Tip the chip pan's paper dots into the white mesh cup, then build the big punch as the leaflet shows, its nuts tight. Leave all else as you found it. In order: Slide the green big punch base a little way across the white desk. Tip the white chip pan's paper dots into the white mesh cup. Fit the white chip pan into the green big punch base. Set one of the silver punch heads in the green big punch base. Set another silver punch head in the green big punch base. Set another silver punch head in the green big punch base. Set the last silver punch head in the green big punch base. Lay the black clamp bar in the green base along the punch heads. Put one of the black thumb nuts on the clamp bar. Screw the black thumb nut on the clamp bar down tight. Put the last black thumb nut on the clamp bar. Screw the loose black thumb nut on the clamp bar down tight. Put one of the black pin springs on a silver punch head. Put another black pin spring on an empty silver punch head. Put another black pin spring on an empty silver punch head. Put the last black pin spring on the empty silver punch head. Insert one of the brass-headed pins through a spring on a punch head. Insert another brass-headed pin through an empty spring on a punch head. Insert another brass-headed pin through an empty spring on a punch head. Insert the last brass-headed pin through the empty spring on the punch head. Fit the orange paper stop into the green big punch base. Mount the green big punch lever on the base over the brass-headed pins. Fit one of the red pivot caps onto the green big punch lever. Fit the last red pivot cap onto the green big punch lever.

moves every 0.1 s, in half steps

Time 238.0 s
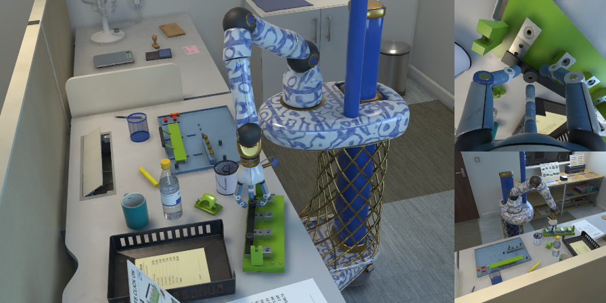C532 R503758579500600500511500401037t500473646i523513646m477513646e499627625

R500500500502388499500
R500500500500390500500
R503500500499390498500
R501500502499388498500
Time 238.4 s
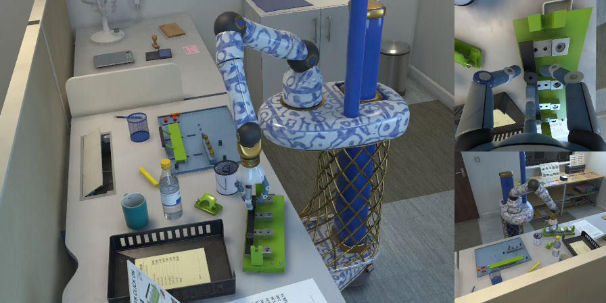C532 R504758579500600500581500441037t500473646i523513646m477513646e493632630

R498500501500388500500e471526521
R500500500500390500500
R500500500500390500500
R501500502500388500500
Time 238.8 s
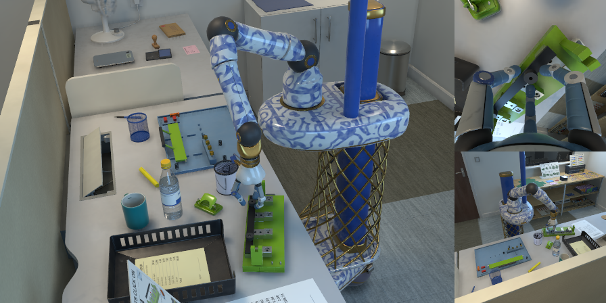C532 R503758579500600500598500518037t500473646i523513646m477513646e487636634

R501500502500406500500t500504500i497498500m503498500
R498498501500448500500i496498500
Rt500504500m503498500
R500500500t500504500i496498500m504498500
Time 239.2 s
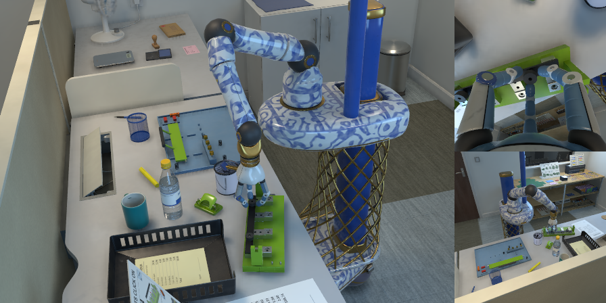C532 R503758580500600500581500559030t500477646i520511646m480512646e485638635

Rt500504500i496498500m504498500
Rt500504500i496498500m504498500
Rt500504500i496498500m499500500
Rt500504500i496498500
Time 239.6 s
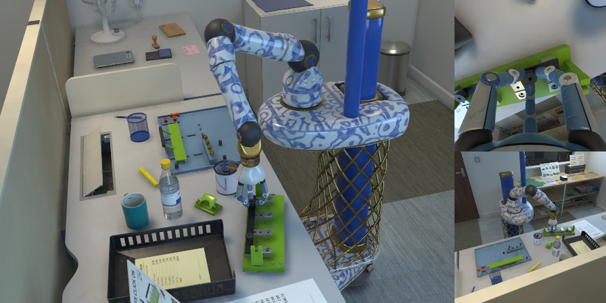C532 R503758580500600500581500559022t500481646i516510646m482510647e485638635

R500500500t500499500i496497500
Rt500503499i496497498m506497498
Rt500507497i492495495m511494496
Rt500505498i495497497m507496498
Rt500506497i493496496m507496497
R500500500500518500500t500507497i491495495m509495496
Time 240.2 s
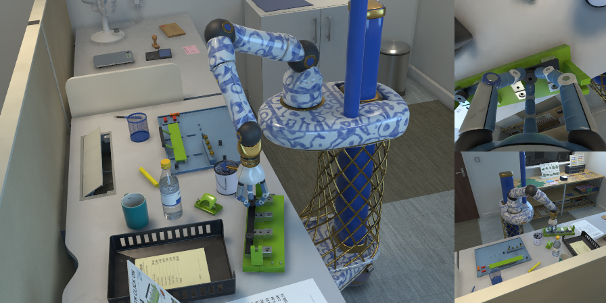C532 R503758580500600500582500557019t500483646i515509646m483510646e485638635

R500500500500562500500i491494495e505494496
R501500502500602500500t500507497m509494496
R501500502500618500500t500508496i488494494m509493495
R500498500500620500500t500509495i487494493m511492494
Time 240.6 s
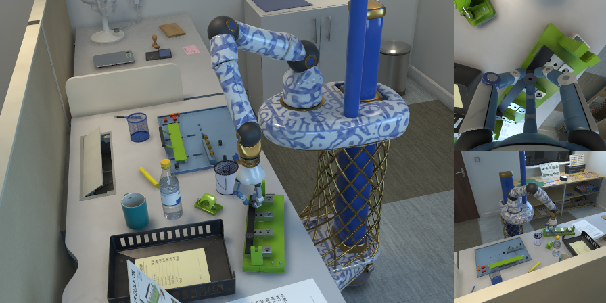C532 R504758580500600500599500489019t500483646i515508646m484509646e488635633

R500498500500618500500t500510495i486494493
R502498499501620502500
R502498499501620502500e529480479
R502498499501620502500i487493493
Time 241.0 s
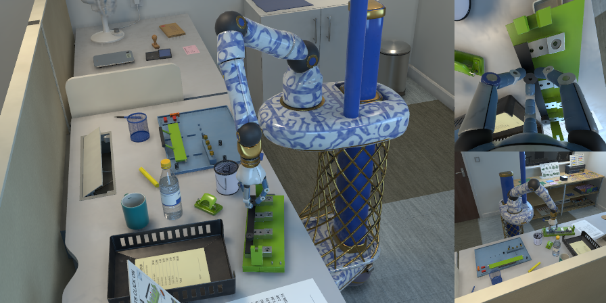C532 R504758580500600500554500416019t500483646i515508646m484509646e494631628

R500498500498618501500
R500500500498620501500
R499498498501620502500
R499498498501620502500
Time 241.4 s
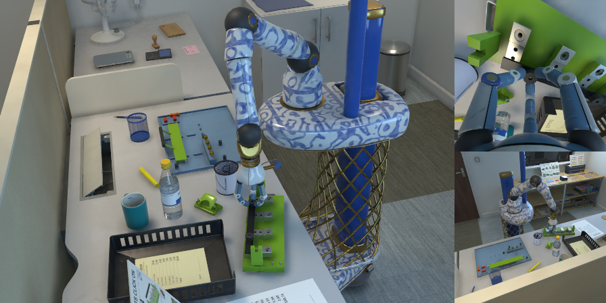C532 R504758579500600500469500405018t500483646i515507646m484509646e502627623

R499498498500618500500
R500498500498618501500
R499498498500618503500e532490479
R499498498501618502500
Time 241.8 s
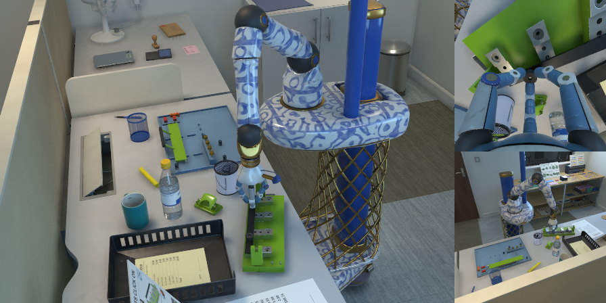C532 R504758579500600500407500463018t500482646i515507646m484508646e509624618

R497498500500620500500
R498498501500618500500
R498498501501618502500
R498498501501620502500
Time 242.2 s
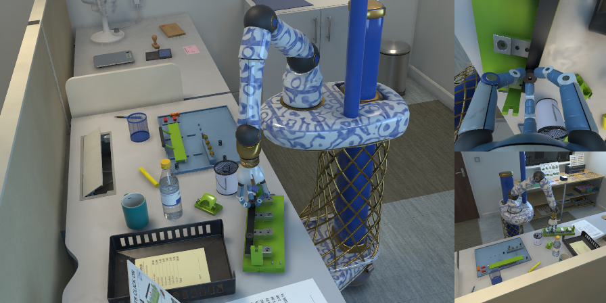C532 R503758579501600500412500548018t500482646i515507646m484508646e516623614

R500498500501618502500
R498498501501618502500
R498498501501618502500
R500498503500616503500
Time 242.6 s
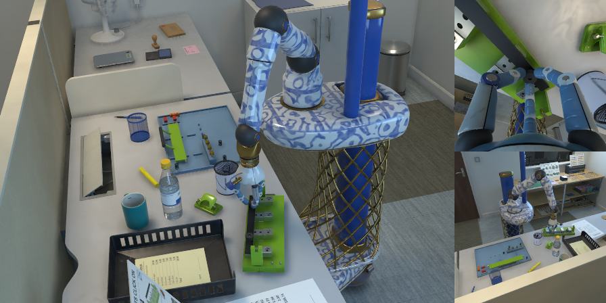C532 R503758579501600500481500598019t500483646i515508646m484509646e523623610

R501498502501618502500e533502484
R501498502501602502500t500506497i492496496m507496496
R500498500501562502500t500501500i499499500m501499500
R500498500500524500500t500499500i501500500m499500500
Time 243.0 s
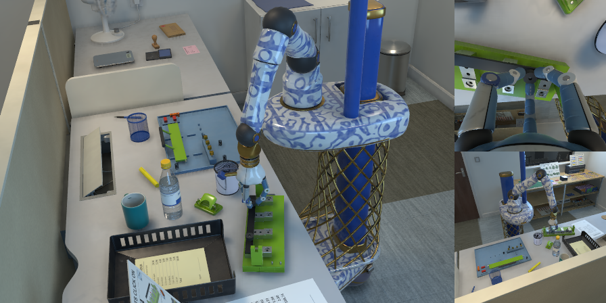C532 R503758579500600500540500592020t500482646i516508647m483509646e529623607

Rt500499500i501501500m499501500
Rt500498499i501501499m498501499
Rt500497500i502501500m498501500
Rt500494500i506504500m495503500
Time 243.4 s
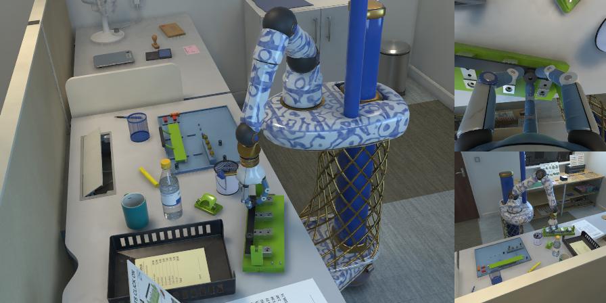C532 R503758579500600500541500591024t500480646i517509646m481510646e529623607

hold
R500500500500472500500
R500500500500426500500t500498500i502502500
R500500500500398500500
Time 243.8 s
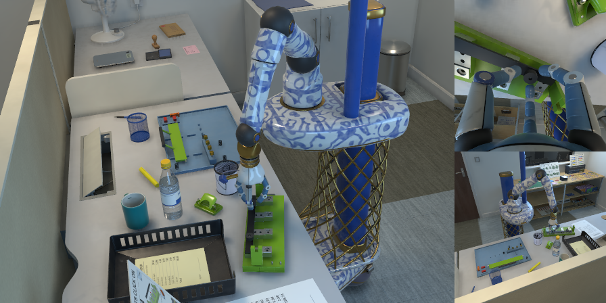C532 R503758579500600500508500600036t500474646i523513646m477513646e527623608

R500500500500390500500
R500500500499388498500
R498500501499390498500
R498500501500390500500
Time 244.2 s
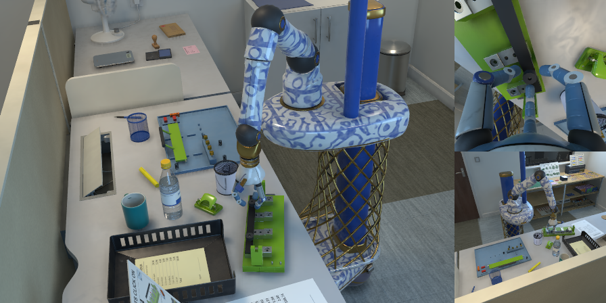C532 R503758579500600500432500573036t500474646i523513646m477513646e521622611

R500500500500390500500
R502500499500390497500
R500498500500390497500
R500498500499392498500
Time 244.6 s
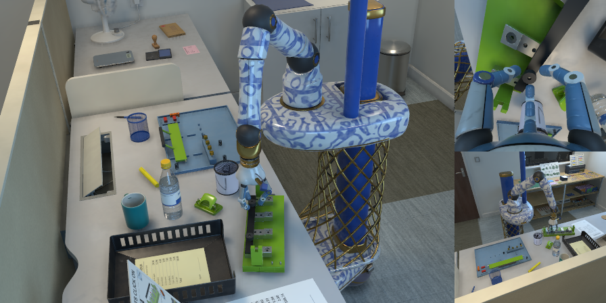C532 R503758579500600500400500500036t500474646i523513646m477513646e515623615

R501500502500390500500e464506522
R501500502500390500500
R500500500500390497500
R500500500500392497500
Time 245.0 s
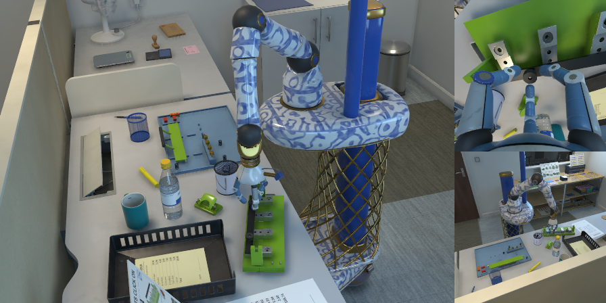C532 R504758579500600500432500426036t500474646i523513646m477513646e508624619

R500500500499390498500
R501500502500390500500
R501500502500390500500
R500500500502390499500
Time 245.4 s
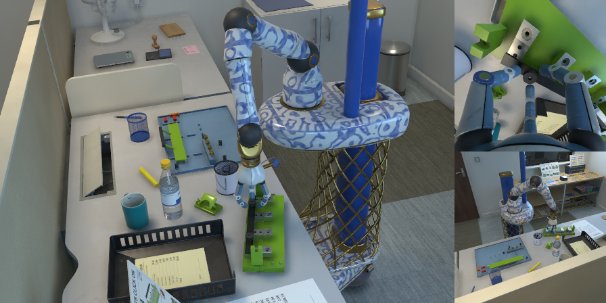C532 R504758579500600500507500400036t500474646i523513646m477513646e501627624

R500500500502390499500
R500500500499388498500
R501500502499388498500e463522527
R498500501500390500500
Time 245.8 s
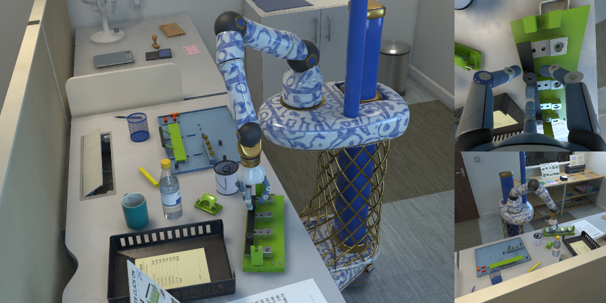C532 R504758579500600500578500438036t500474646i523513646m477513646e494631629

R498500501502390499500
R500500500502390499500
R500500500500390500500
R500500500499388498500
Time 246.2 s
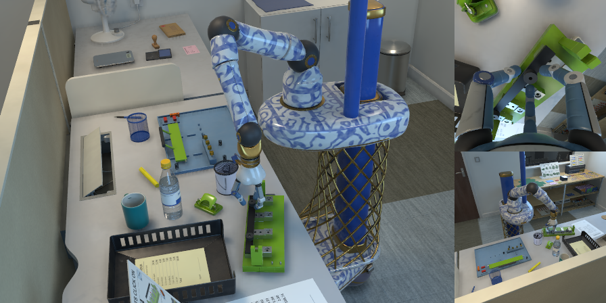C532 R504758579500600500599500515036t500474646i523513646m477513646e488635633

R500500500499388498500e475524520
R498500501500418500500t500504500i496498500m504498500
R500500500500460500500
Ri496498500
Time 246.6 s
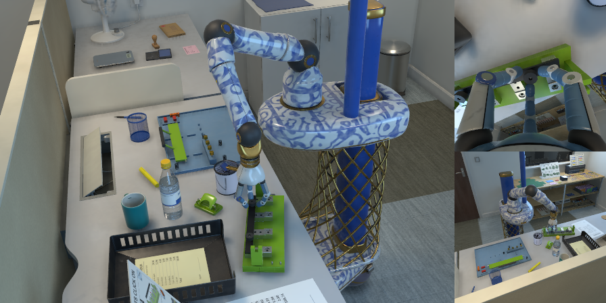C532 R504758579500600500581500559030t500477646i520512646m480511646e485639635

Rt500504500i496498500m504498500
Ri496498500m504498500
Rt500504500i496498500m504498500
Rt500504500i496497500m504498500
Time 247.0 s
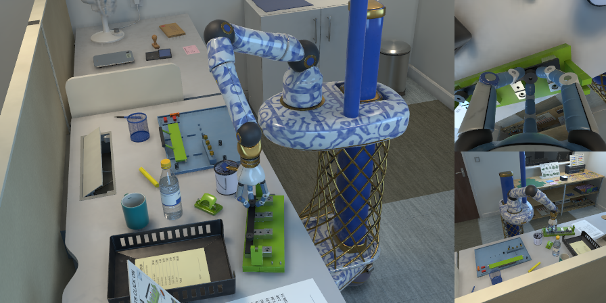C532 R504758579500600500581500559023t500481646i517510647m483510647e485639635

Rt500504501i500500499m500501500
Rt500499500i499499499m501500499
Rt500505497i490494495m509495495
Rt500511494i482490491m517490491
Rt500515492i479488487m521488488
Ri480488488
Rm519488489
Rt500514493m518488489
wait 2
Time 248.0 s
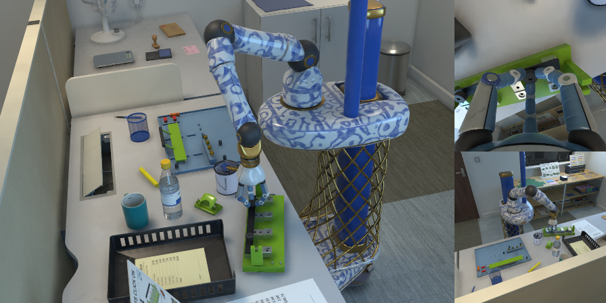C532 R504758579500600500581500559018t500483645i515509646m485509646e485639635

R498498501500530500500
R498498501500576500500
R498498501501606502500
R498498501501616502500e521480485
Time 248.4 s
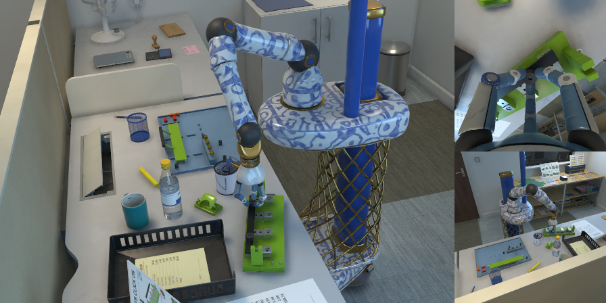C532 R504758579500600500599500517018t500483645i515509646m485509646e488636633

R498498501500618503500
R498498501498618501500
R498498501500618500500
R500498503500616500500
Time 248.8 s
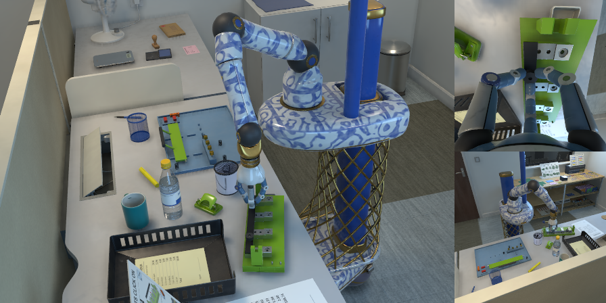C532 R504758579500600500577500436018t500483645i515509646m486509646e493632629

R500498503501614502500
R500498503501616502500e529482482
R500498503501616502500m517487489
R500498503500614500500
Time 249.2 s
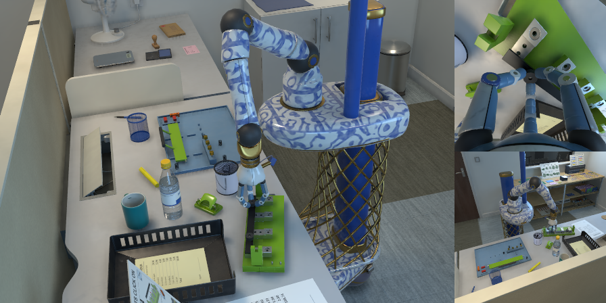C532 R504758579500600500503500400018t500483645i515509646m486509646e500628625

R500498503500616500500
R500498503501616502500
R501498502501616502500
R502498503501614502500
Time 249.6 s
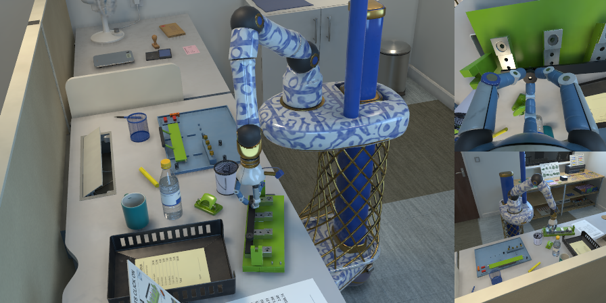C532 R504758579500600500426500432018t500483645i515509646m485509646e507625620

R502498503500616500500
R501498502500618500500
R501498502501616502500
R503498500501616502500
